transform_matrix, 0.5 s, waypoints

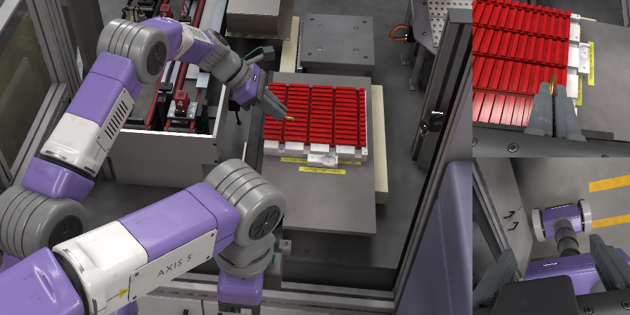R 360 50 332, 0 0 -100, 0 -100 0, 94. L 364 686 77, 69 -2 -73, -3 -100 0, 7. Camera 414 -340 1061, -10 66 -74, 99 12 -2
right matrix: 1.000 0.000 0.000 0.360 0.000 -1.000 0.000 0.050 0.000 0.000 -1.000 0.332; gripper: 0.094
left matrix: 0.727 -0.030 0.686 0.364 -0.021 -1.000 -0.022 0.686 0.687 0.001 -0.727 0.077; gripper: 0.007

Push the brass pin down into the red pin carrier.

left matrix: 0.949 -0.152 0.277 0.261 -0.144 -0.988 -0.048 0.699 0.281 0.005 -0.960 0.144; gripper: 0.000
